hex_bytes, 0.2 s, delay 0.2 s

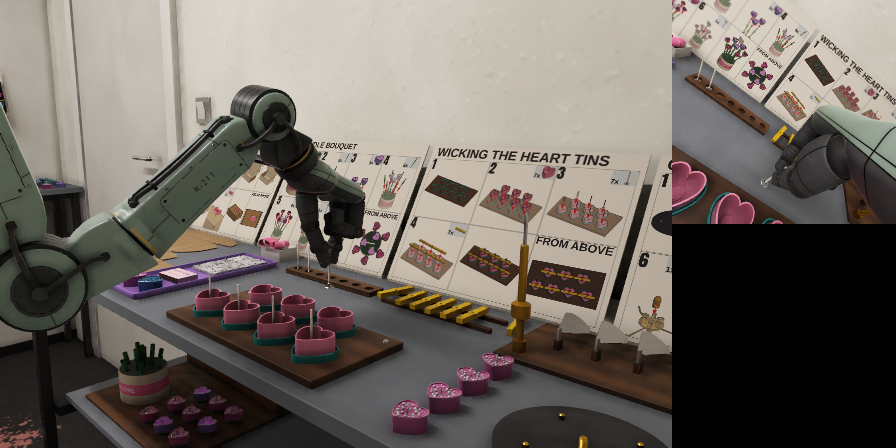R -12 219 895, 5 100 5, 71 -7 70, 0, tips 20 48 149, 22 66 150, 8 53 79, -13 50 70. Base. Camera 329, 0 19 98, 100 0 0

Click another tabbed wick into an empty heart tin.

6F27277F6800800800FFE800800800800800800800800800800800800800800800
